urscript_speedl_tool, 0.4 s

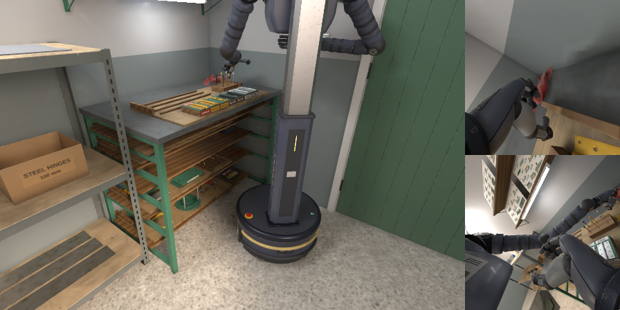R 292 93 1555, -61 -9 -79, -79 1 61, 45, tips 15 17 124, 21 77 125, 4 77 125, -12 78 122, -27 80 109. L -29 379 1976, -29 93 21, 13 26 -96, 28, tips 16 -17 107, 16 -77 107, 6 -43 74, -9 -40 66, -22 -39 59. Base. Camera 1314, 1 46 89, 100 -1 0

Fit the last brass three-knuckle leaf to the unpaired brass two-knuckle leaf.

speedl(in_tool([0.000, 0.000, 0.000, 0.00, 0.00, 0.00]), a=5) # right
rq_move(135) # right
set_thumb([0.000, 0.000, 0.000]) # right
set_index([0.000, 0.000, 0.000]) # right
set_middle([0.000, 0.000, 0.000]) # right
set_ring([0.000, 0.000, 0.000]) # right
set_little([0.000, 0.000, 0.000]) # right
speedl(in_tool([0.001, -0.003, 0.003, 0.00, 0.00, 0.00]), a=5) # left
rq_move(164) # left
set_thumb([-0.002, 0.016, 0.020]) # left
set_index([-0.004, -0.020, 0.028]) # left
set_middle([0.000, 0.000, 0.000]) # left
set_ring([0.000, 0.000, 0.000]) # left
set_little([0.000, 0.000, 0.000]) # left
set_base([0.000, 0.000, 0.000])
